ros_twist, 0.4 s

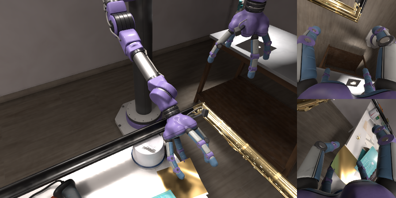R 946 -278 824, 83 1 -55, 1 -100 0, 94, tips 0 -44 184, 110 0 179, 0 70 187, -72 0 187. L 761 36 1058, 0 0 -100, -41 -91 0, 195, tips 0 110 179, 110 0 179, 0 -110 179, -110 0 179. Camera 1223 -617 1493, -65 36 -67, 48 87 -1

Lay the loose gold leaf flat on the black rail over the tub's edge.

right_twist: {linear: {x: -0.010, y: -0.008, z: -0.009}, angular: {x: -0.01, y: 0.21, z: 0.00}}
right_gripper: {position: 0.066}
right_thumb: {thumb_x: 0.000, thumb_y: 0.014, thumb_z: -0.008}
right_index: {index_x: 0.000, index_y: 0.000, index_z: 0.000}
right_middle: {middle_x: 0.000, middle_y: -0.037, middle_z: 0.001}
right_ring: {ring_x: 0.035, ring_y: 0.000, ring_z: -0.001}
left_twist: {linear: {x: 0.000, y: 0.000, z: 0.000}, angular: {x: 0.00, y: 0.00, z: 0.00}}
left_gripper: {position: 0.195}
left_thumb: {thumb_x: 0.000, thumb_y: 0.000, thumb_z: 0.000}
left_index: {index_x: 0.000, index_y: 0.000, index_z: 0.000}
left_middle: {middle_x: 0.000, middle_y: 0.000, middle_z: 0.000}
left_ring: {ring_x: 0.000, ring_y: 0.000, ring_z: 0.000}
